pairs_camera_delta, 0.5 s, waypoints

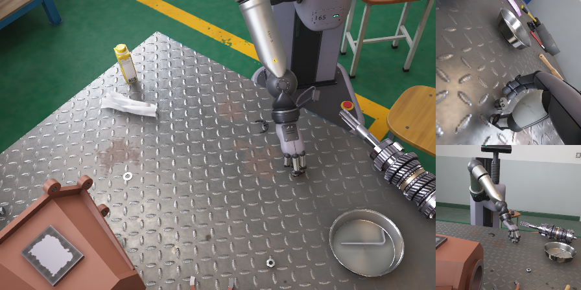R 187 44 1088, 9 64 76, 14 75 -65, 38, tips 12 14 105, 20 65 105, 5 64 105, -8 34 55. Camera 930, -8 -59 -80

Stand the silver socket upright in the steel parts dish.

position x=+0 y=+0 z=+0 grip=-15 thumb thumb_x=+0 thumb_y=+8 thumb_z=+0 index index_x=+0 index_y=-6 index_z=+0 middle middle_x=+0 middle_y=-8 middle_z=+0 ring ring_x=+0 ring_y=+0 ring_z=+0
